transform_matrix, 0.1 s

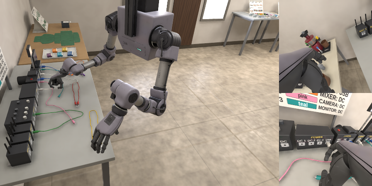R 415 -450 72, 27 22 -94, 48 -87 -7, 13, tips 15 27 108, 23 67 110, 5 43 74, -11 40 66, -27 37 60. L 522 322 262, 0 0 -100, -100 0 0, 96, tips 15 12 123, 26 -106 124, 5 -106 125, -16 -106 122, -40 -102 103. Base. Camera 838 792 897, -60 -56 -57, -71 70 6
right matrix: 0.834 0.480 0.271 0.415 0.432 -0.875 0.220 -0.450 0.343 -0.066 -0.937 0.072; gripper: 0.013; thumb: 0.015 0.027 0.108; index: 0.023 0.067 0.110; middle: 0.005 0.043 0.074; ring: -0.011 0.040 0.066; little: -0.027 0.037 0.060
left matrix: 0.000 -1.000 0.000 0.522 -1.000 0.000 0.000 0.322 0.000 0.000 -1.000 0.262; gripper: 0.096; thumb: 0.015 0.012 0.123; index: 0.026 -0.106 0.124; middle: 0.005 -0.106 0.125; ring: -0.016 -0.106 0.122; little: -0.040 -0.102 0.103
base: 0.000 0.000 0.000

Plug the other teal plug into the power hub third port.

right matrix: 0.838 0.472 0.272 0.410 0.424 -0.879 0.217 -0.450 0.342 -0.067 -0.937 0.055; index: 0.022 0.067 0.110; ring: -0.012 0.040 0.066; little: -0.027 0.037 0.059
left matrix: 0.001 -1.000 0.000 0.522 -1.000 -0.001 0.000 0.321 0.000 0.000 -1.000 0.262; index: 0.026 -0.105 0.124
